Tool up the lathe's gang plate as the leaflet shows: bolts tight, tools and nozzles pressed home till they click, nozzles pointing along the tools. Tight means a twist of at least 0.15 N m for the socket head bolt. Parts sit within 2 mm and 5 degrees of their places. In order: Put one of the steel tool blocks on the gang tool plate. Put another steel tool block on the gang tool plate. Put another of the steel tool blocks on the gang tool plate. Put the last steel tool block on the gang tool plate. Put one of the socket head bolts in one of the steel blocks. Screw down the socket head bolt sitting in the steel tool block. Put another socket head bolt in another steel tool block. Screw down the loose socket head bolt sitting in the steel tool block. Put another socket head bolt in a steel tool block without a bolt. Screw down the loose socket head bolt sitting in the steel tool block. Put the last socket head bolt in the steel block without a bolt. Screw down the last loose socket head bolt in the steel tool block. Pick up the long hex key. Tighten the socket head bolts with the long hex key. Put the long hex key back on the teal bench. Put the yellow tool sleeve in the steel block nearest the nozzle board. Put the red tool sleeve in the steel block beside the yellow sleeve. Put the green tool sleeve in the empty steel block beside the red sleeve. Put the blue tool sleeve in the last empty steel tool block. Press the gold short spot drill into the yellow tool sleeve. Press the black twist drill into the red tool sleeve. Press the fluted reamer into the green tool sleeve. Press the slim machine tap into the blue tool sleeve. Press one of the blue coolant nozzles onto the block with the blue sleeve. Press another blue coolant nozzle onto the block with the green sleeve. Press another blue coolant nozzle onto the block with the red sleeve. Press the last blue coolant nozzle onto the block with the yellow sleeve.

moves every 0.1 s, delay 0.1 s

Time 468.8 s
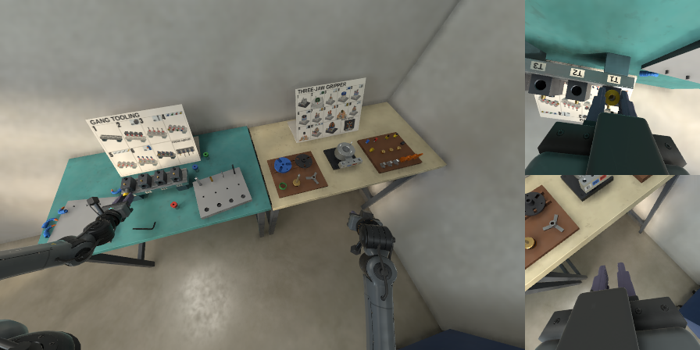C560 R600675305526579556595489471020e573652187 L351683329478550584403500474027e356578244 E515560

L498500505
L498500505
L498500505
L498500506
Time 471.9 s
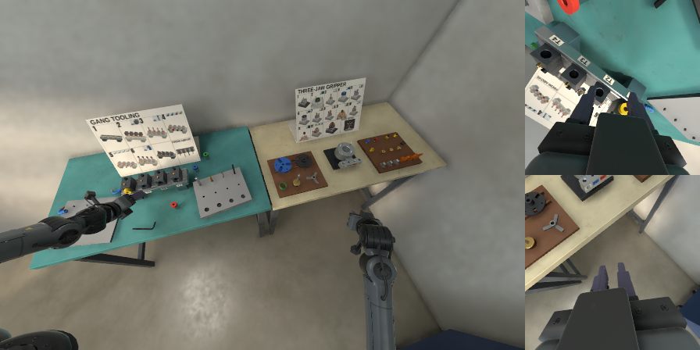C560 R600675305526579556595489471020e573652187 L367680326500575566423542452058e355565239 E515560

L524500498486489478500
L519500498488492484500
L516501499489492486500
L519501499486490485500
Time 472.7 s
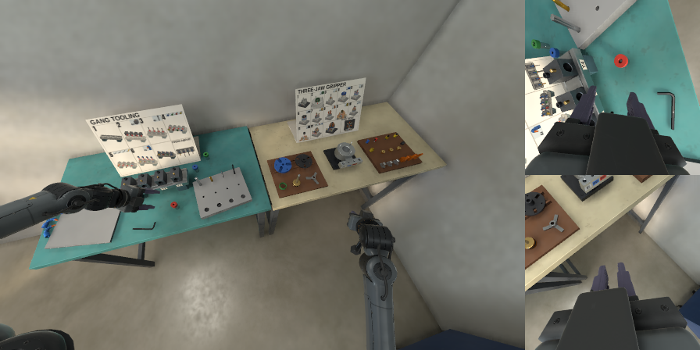C560 R600675305526579556595489471020e573652187 L387680324530590532474540412058e355569243 E515560

L527499497477486485500
L526499497476485486500
L522501498480488489500
L514507498487493493500
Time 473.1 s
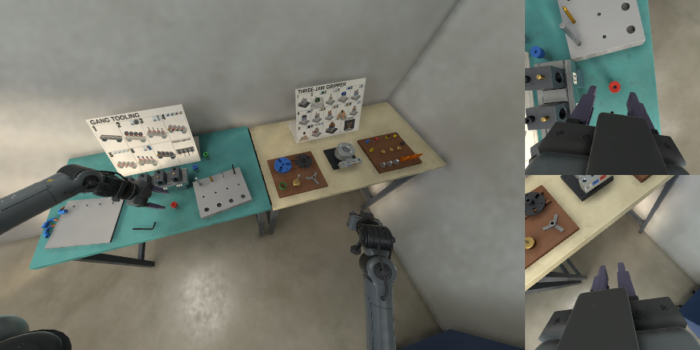C560 R600675305526579556595489471020e573652187 L399680323546588509501510401058e359577251 E515560

L507509499493496497500
L503507499497498499500
hold
L500502500
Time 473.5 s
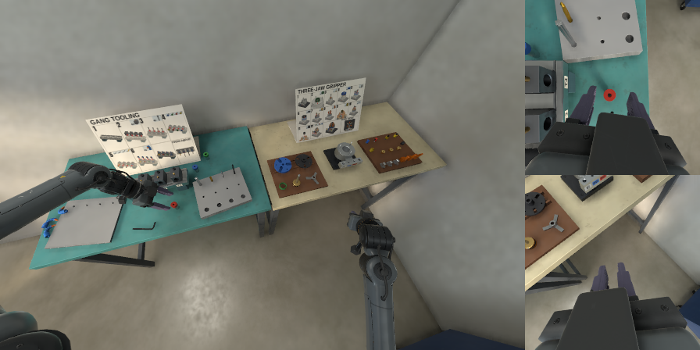C560 R600675305526579556595489471020e573652187 L402683322550587504507500400058e361582255 E515560

hold
L500500500500500499500
hold
hold
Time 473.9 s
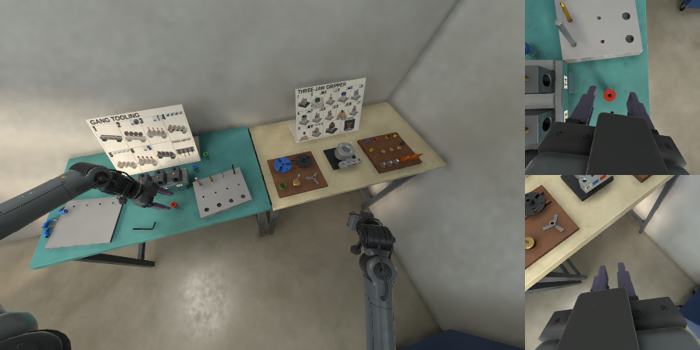C560 R600675305526579556595489471020e573652187 L401683322550586504507500400058e361582255 E515560

hold
L502507502500500501486
L503515503
L502517502
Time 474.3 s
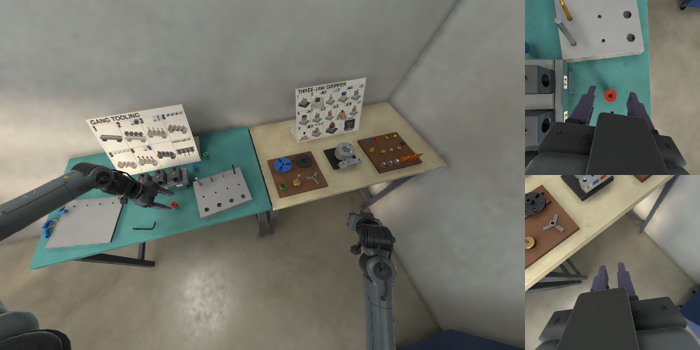C560 R600675305526579556595489471020e573652187 L402685323550587504507500400058e362583256 E515560

L500516500
L499515500
L500513500
L500508500
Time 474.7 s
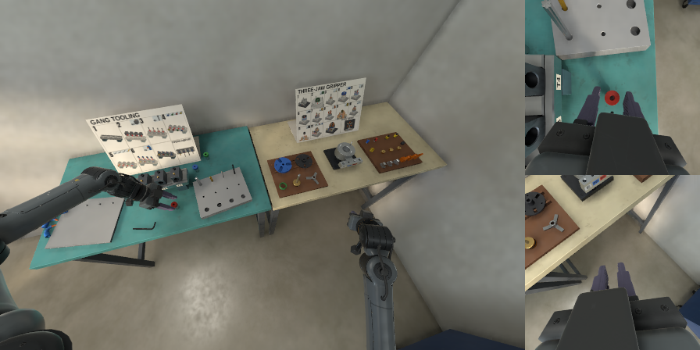C560 R600675305526579556595489471020e573652187 L402692323550587504507500400044e364587258 E515560

L500503500
hold
L500500500500501500460
L500500500500501500460
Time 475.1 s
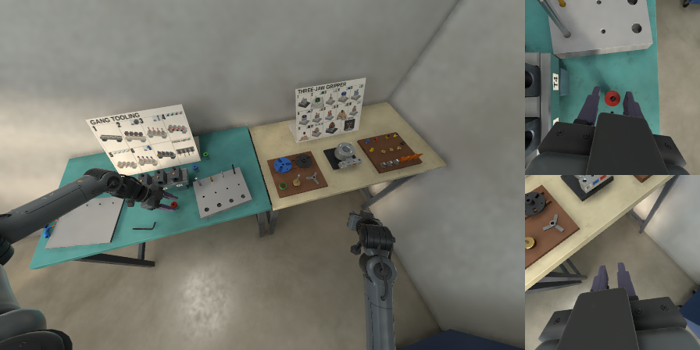C560 R600675305526579556595489471020e573652187 L402693323550587504507500400044e364589259 E515560

L500500500500500500460
L500500500500500500461
hold
hold
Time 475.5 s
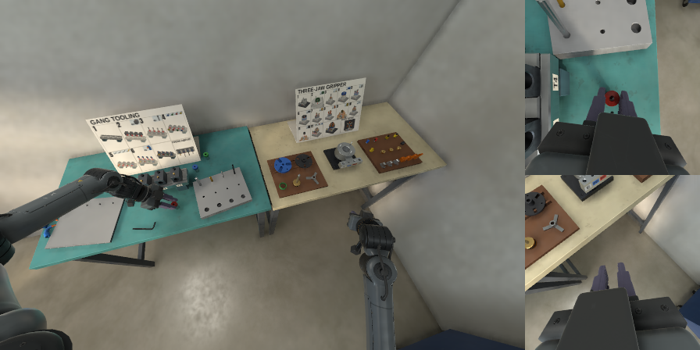C560 R600675305526579556595489471020e573652187 L402693323550587503506500400027e364589259 E515560

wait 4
L500488500
L498478500502501501500
L492481501510506506500
L487489501518511511500
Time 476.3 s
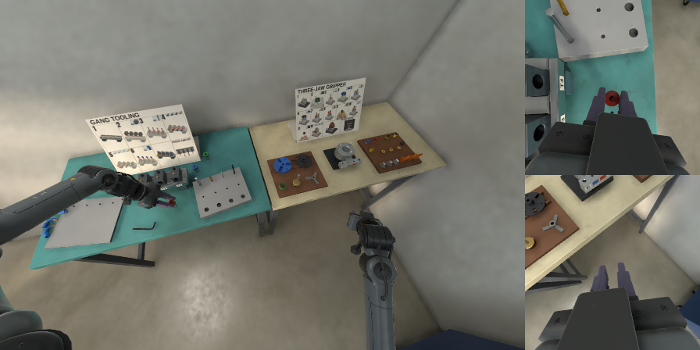C560 R600675306526579556595489471020e573652187 L401688323548588506504504400027e363586257 E515560

L485495501522514513500
L484499502523515513500
L484500502522514514500
L484499502522514516500
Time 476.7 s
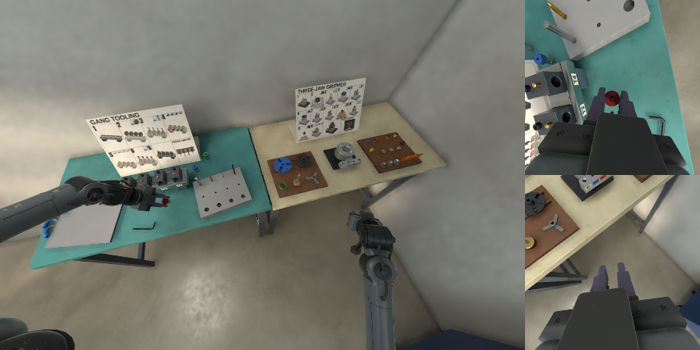C560 R600675305526579556595489471020e573652187 L395686324533591526479534408027e358576249 E515560

L484499502521514517500
L484499501519513517500
L487500501514511515500
L489500501511508514500
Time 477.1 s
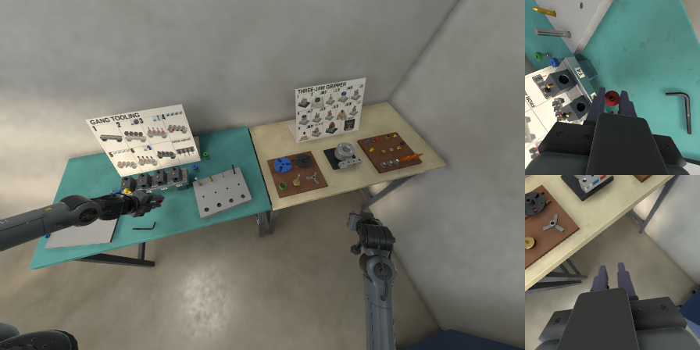C560 R600675305526579556595489471020e573652187 L388686324518586548451550428027e356570244 E515560

L489499501512509515500
L486498501513510518500
L484499500514511522500
L484498501514511524500
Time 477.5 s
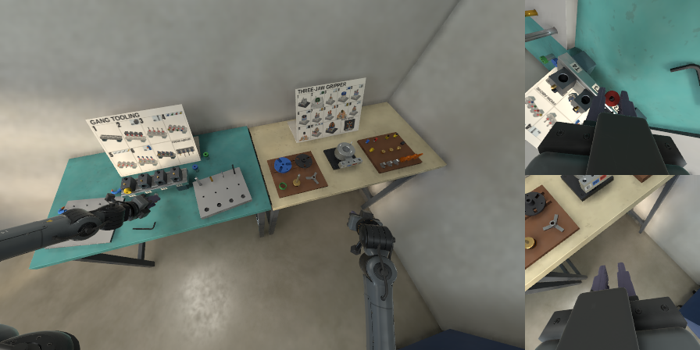C560 R600675305526579556595489471020e573652187 L382685325504579562429546446027e355569243 E515560

L484498500513510525500
L484498500512509526500
L484498501512509527500
L485498501511508526500
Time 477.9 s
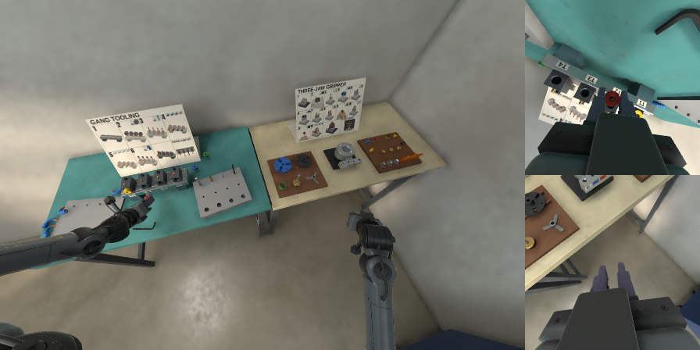C560 R600675305526579556595489471020e573652187 L375684325486564576409521466027e356573243 E515560

L488498504508505519500
L492498508505503511500
L495498508503502506500
L497499505
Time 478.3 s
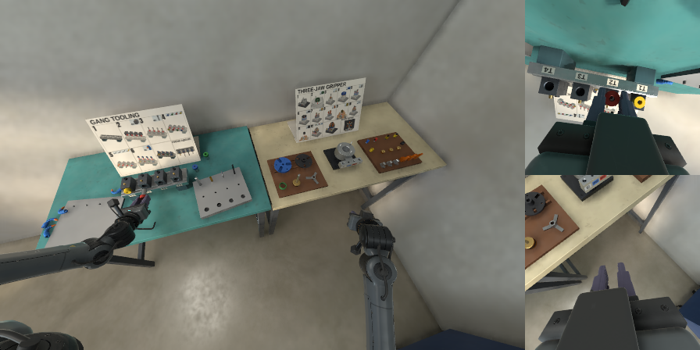C560 R600675305526579556595489471020e573652187 L370684327478551583403501474027e357581245 E515560

L499500502501500501500
hold
hold
hold
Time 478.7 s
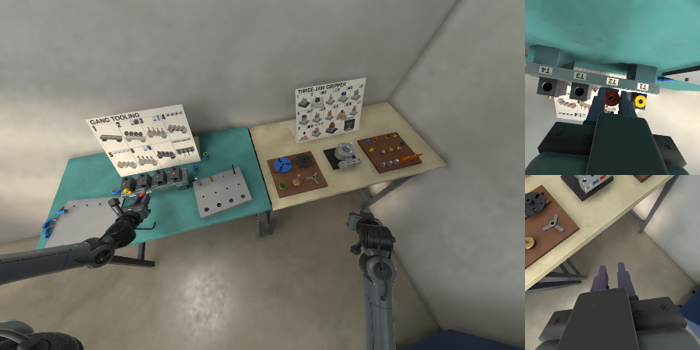C560 R600675305526579556595489471020e573652187 L370684328477550584403500474027e357582245 E515560

hold
L500500501
L499499503499500500500
L499499505
L499499506
L500499506499500499500
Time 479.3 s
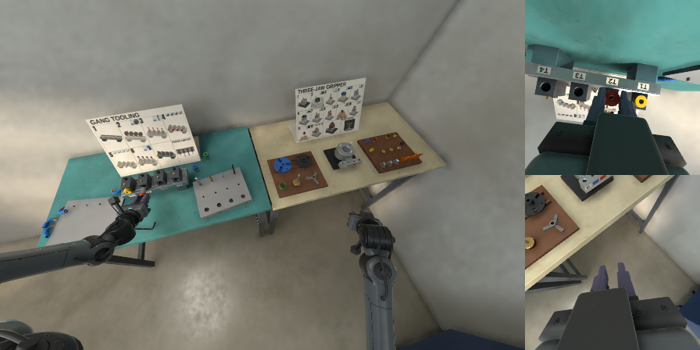C560 R600675305526579556595489471020e573652187 L369684330477550583403499474027e357582245 E515560

L500499506
L498499506
L498500505
L498500506
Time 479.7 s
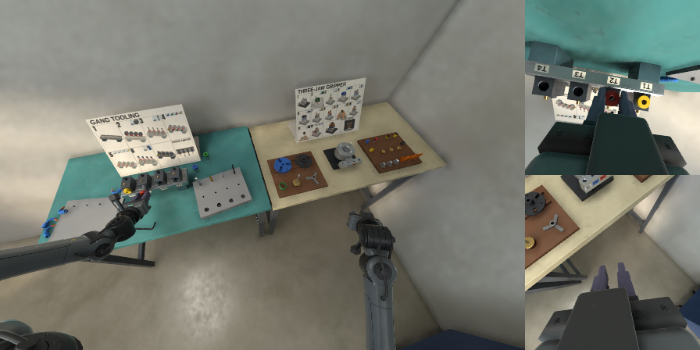C560 R600675305526579556595489471020e573652187 L369683332478551583403500474027e357581245 E515560

L499500506
L499500505
L499500505
L498500505
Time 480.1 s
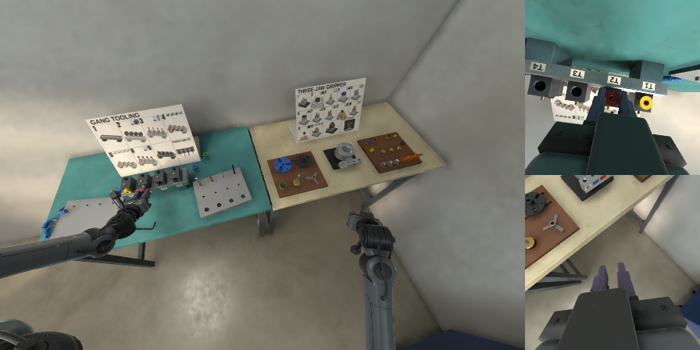C560 R600675305526579556595489471020e573652187 L369683334478551583403500474027e357582246 E515560

L498500505
L499500505
L499500506
L499500506
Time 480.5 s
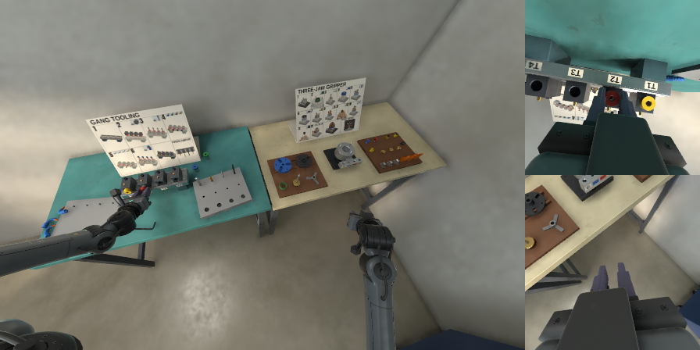C560 R600675305526579556595489471020e573652187 L368683337478551583403500474027e358582246 E515560

L499500505
L499500505
L499500504
hold
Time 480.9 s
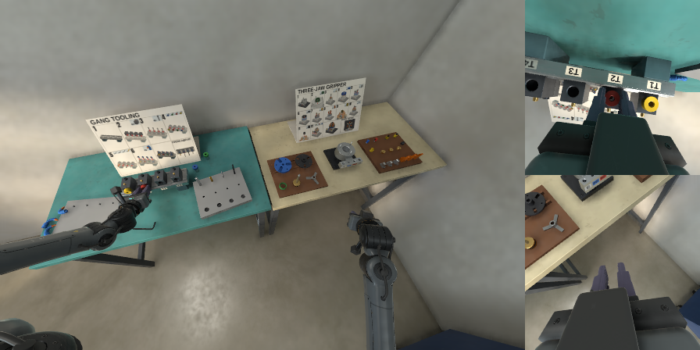C560 R600675305526579556595489471020e573652187 L367684339478551583403500474027e358583247 E515560

hold
L499499502500500500515
hold
hold
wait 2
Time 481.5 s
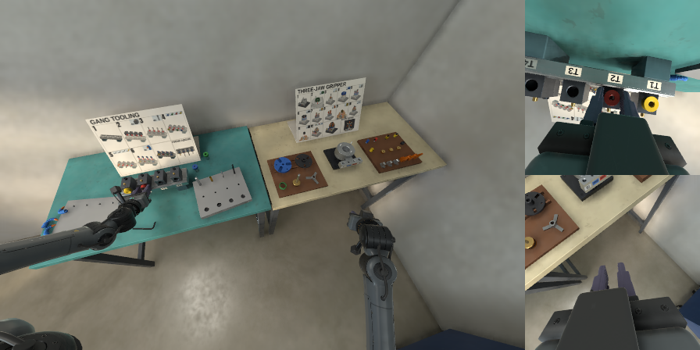C560 R600675305526579556595489471020e573652187 L367683339478551583403500474039e358583247 E515560

L501501500
L501500499
L503494490
L507487480500499498516
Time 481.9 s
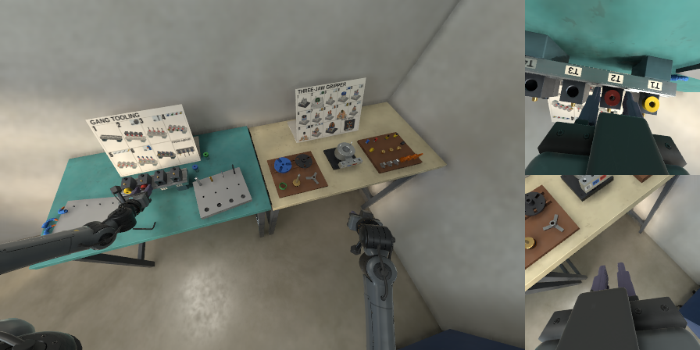C560 R600675305526579556595489471020e573652187 L367683339478551583403500474042e358583247 E515560

L515483479501493490500
L525482484501487480500
L530483491502483475500
L530484495502481473500
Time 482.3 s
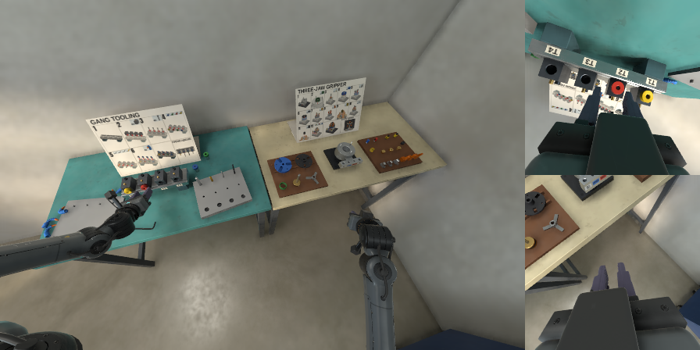C560 R600675305526579556595489471020e573652187 L374676331478554581408515465042e356575244 E515560

L529487497502481472500
L528488501502481473500
L527490506502480474500
L525492511502480474500
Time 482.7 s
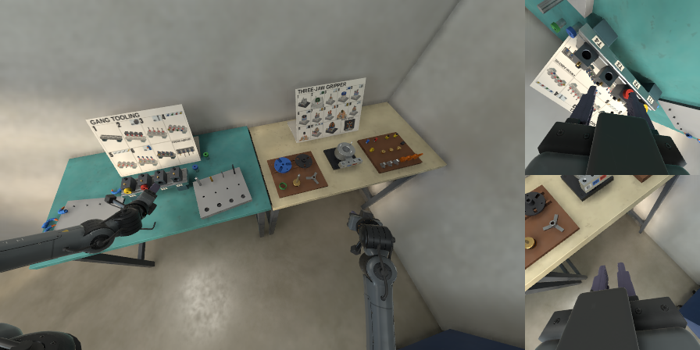C560 R600675305526579556595489471020e573652187 L387670330479561577436550442058e356572244 E515560

L521495512501482477500
L518496512501484480500
L516498514501484482500
L515499516500483482500
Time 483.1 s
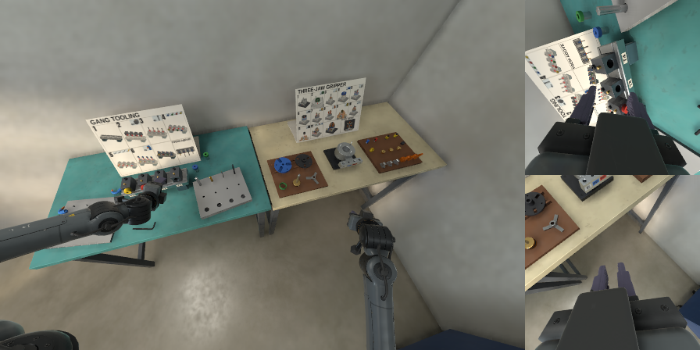C560 R600675305526579556595489471020e573652187 L397667335480566573475568431058e357574246 E515560

L517498520501481479500e508512518
L519498522501478477500e512515522
L521497525501476476500
L521499523500477477500
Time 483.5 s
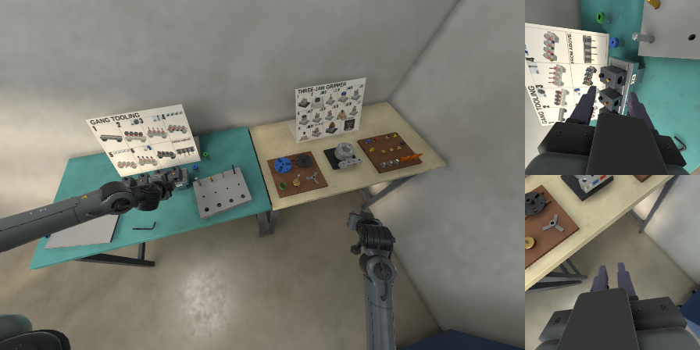C560 R600675305526579556595489471020e573652187 L404667344481571568517571431058e360581254 E515560

L517500519500480482500
L512500515500484486500
L513500518500483485500
L515501525501478482500
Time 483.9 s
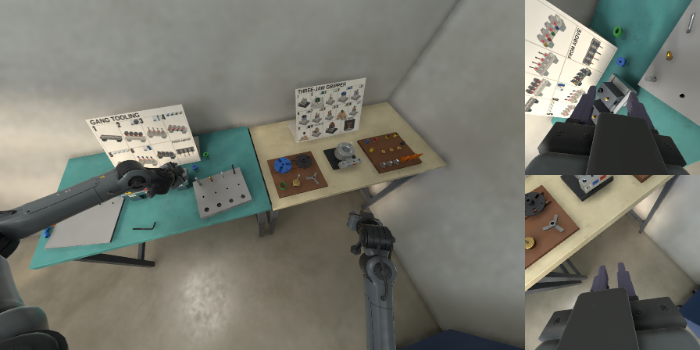C560 R600675305526579556595489471020e573652187 L412666352483576563556560443058e366588262 E515560

L517503532501476480500
L516505537500475479500
L514507543500474480500
L512509547500473481500
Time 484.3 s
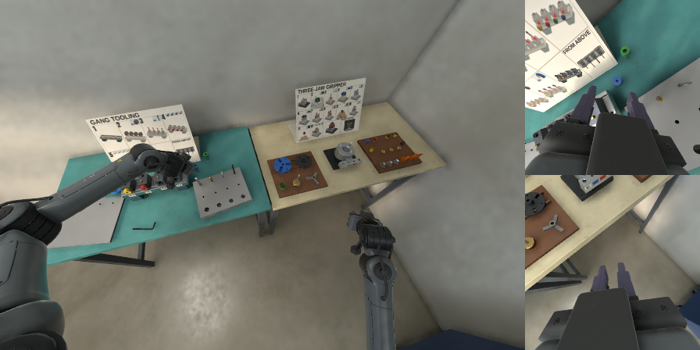C560 R600675305526579556595489471020e573652187 L419668366484580557587539469058e377596273 E515560

L512510549500474482500
L511511549500475483500
L509515543500478485500e548503527
L506520533500482488500
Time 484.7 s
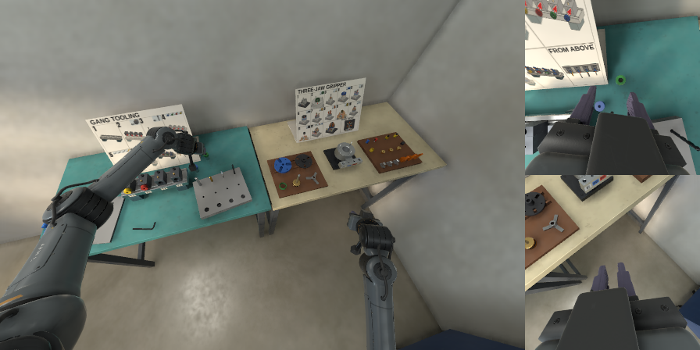C560 R600675305526579556595489471020e573652187 L424673387486585551599511508058e397604286 E515560

L503520519501490494500
L500518506
L498512501
L498506500
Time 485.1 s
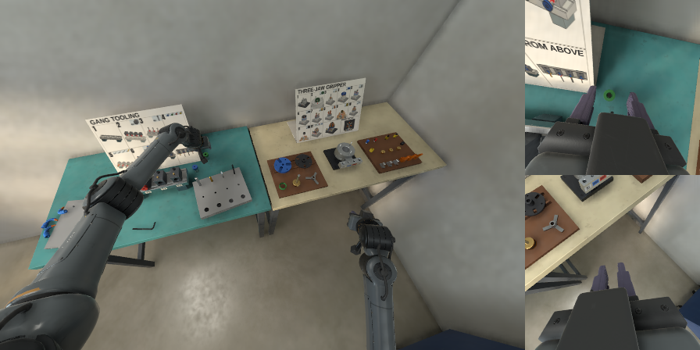C560 R600675305526579556595489471020e573652187 L426681396488587548597500525058e411605292 E515560

hold
L500501500500500500500
hold
hold
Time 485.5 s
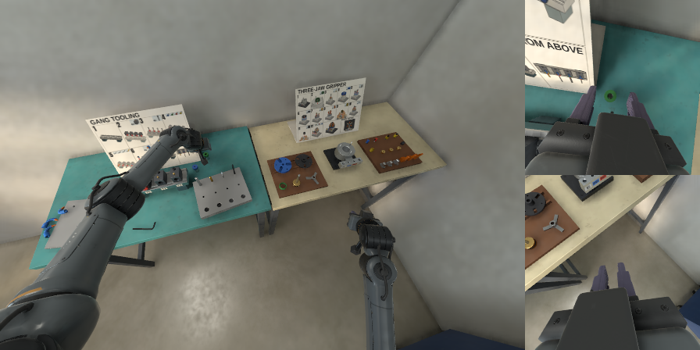C560 R600675305526579556595489471020e573652187 L426683396488587549597500525058e411605292 E515560

hold
L499501500500500500486
L499503500
L499505500
L499506501
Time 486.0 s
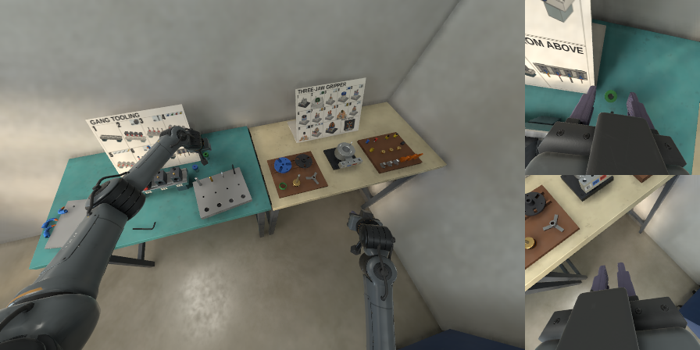C560 R600675305526579556595489471020e573652187 L426683396488587549597500525058e412605292 E515560

L499506501
L500505501
L500506500
L500506500
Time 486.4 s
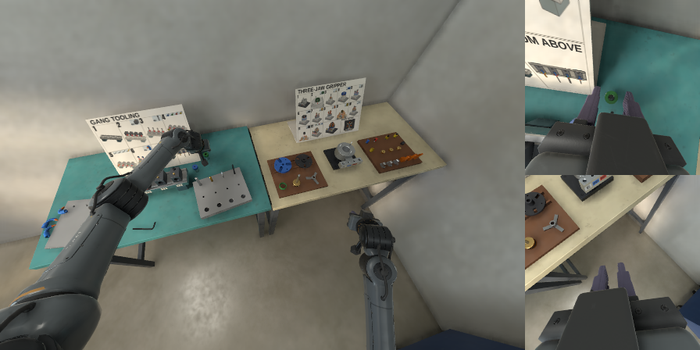C560 R600675305526579556595489471020e573652187 L425686397488587549597500524044e413606292 E515560

L500505500
L499505500
L499506500
L501506499
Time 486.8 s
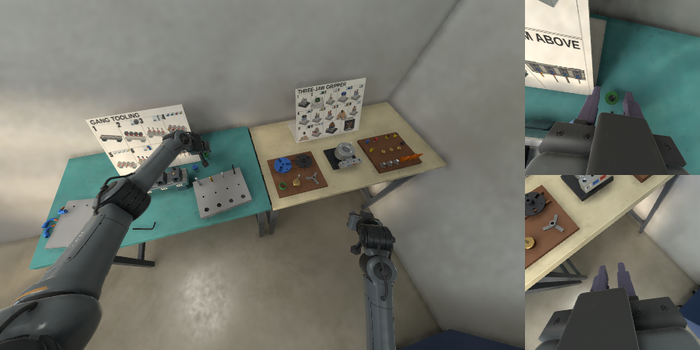C560 R600675305526579556595489471020e573652187 L425688397488587549597500525044e414607292 E515560

L501505500
L500505500
L500505500
L500506500
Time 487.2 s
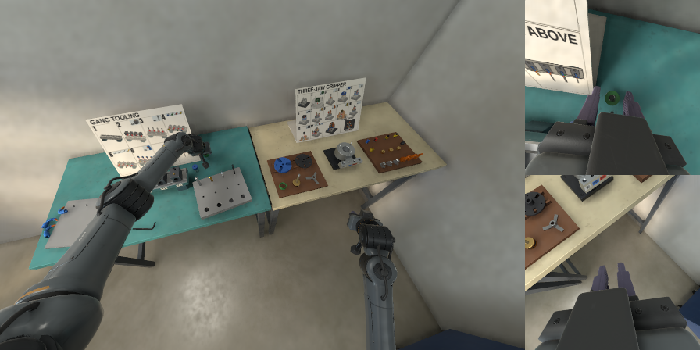C560 R600675305526579556595489471020e573652187 L425691397488587549597500525044e416607292 E515560

L499506500
L500504500
hold
L500501500
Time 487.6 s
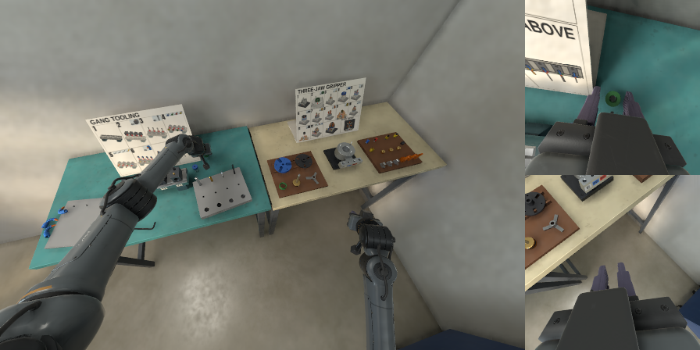C560 R600675305526579556595489471020e573652187 L425693397488587549597500525044e418608292 E515560

hold
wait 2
L500500500500500500460
L500500500500500500460
L500500500500500500460
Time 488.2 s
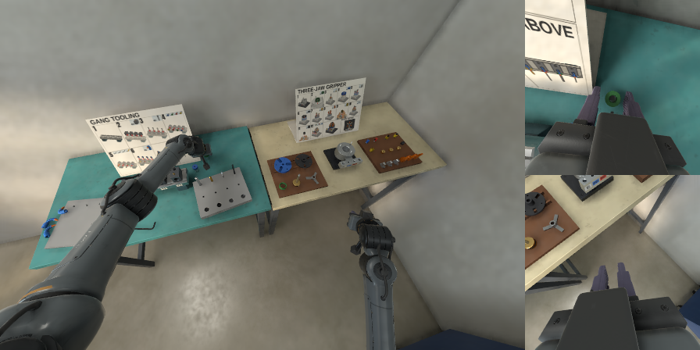C560 R600675305526579556595489471020e573652187 L425693397488587549597500525044e418608292 E515560

hold
L500500500500500500468
hold
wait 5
L500487500
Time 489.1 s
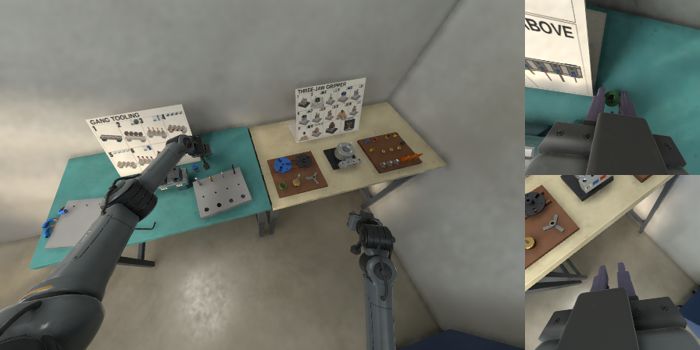C560 R600675305526579556595489471020e573652187 L425693397488587549597500525027e418608292 E515560

L500474498500501501500
L501467490500506504500
L502467478500513508500
L503474466500519513500e455492482
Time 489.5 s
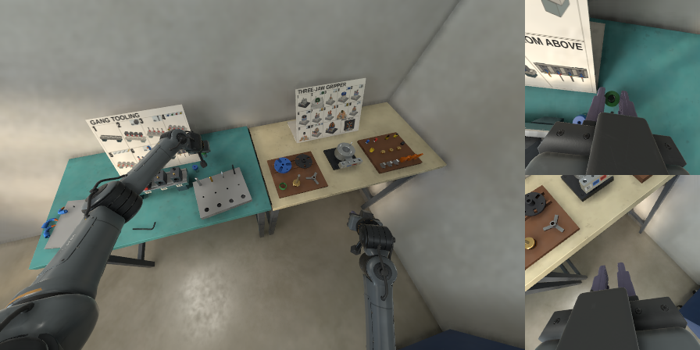C560 R600675306526579556595489471020e573652187 L426682393487586550598504518027e409607290 E515560

L504484457500524517500e456490480
L505489453500526519500
L504491453500527519500
L502492458499526519500
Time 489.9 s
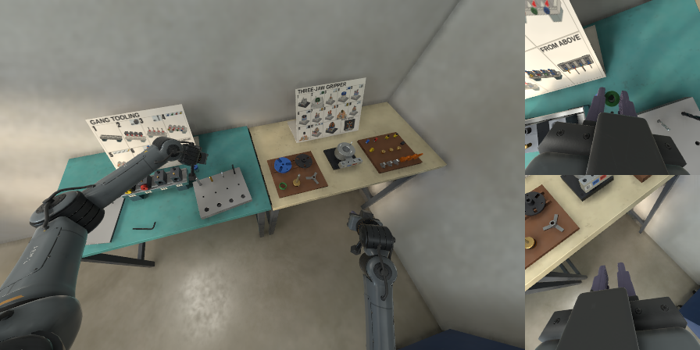C560 R600675305526579556595489471020e573652187 L428674375484581556594530483027e390603281 E515560

L498494463499525520500
L495496468499525520500
L493499471499523519500
L493500478500519516500
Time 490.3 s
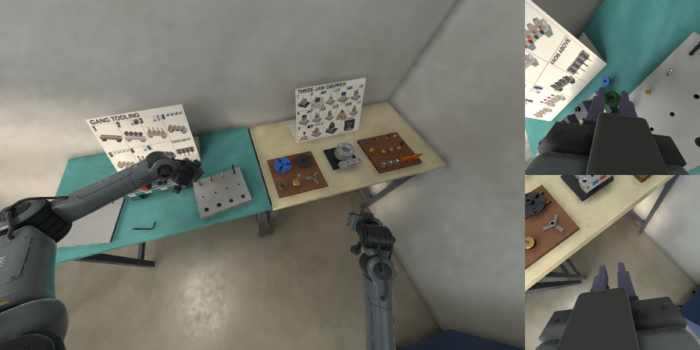C560 R600675305526579556595489471020e573652187 L426672359483577561567555450027e378597274 E515560

L494500484500515513500
L492500484500516515500
L489500480499520519500
L487501477499522522500
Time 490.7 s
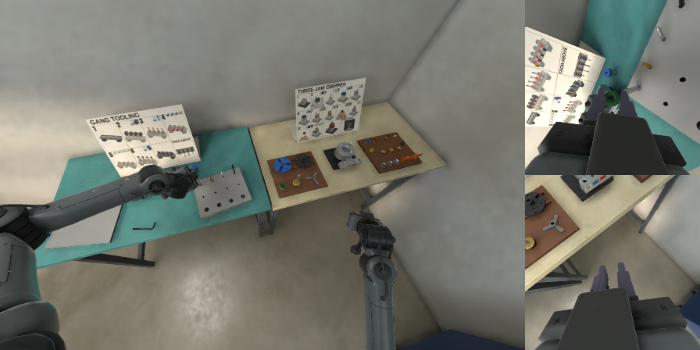C560 R600675305526579556595489471020e573652187 L423672350482573566537567436027e372593268 E515560

L487501477499522523500
L487501478499521522500
L488501480500519520500
L489501483500516518500
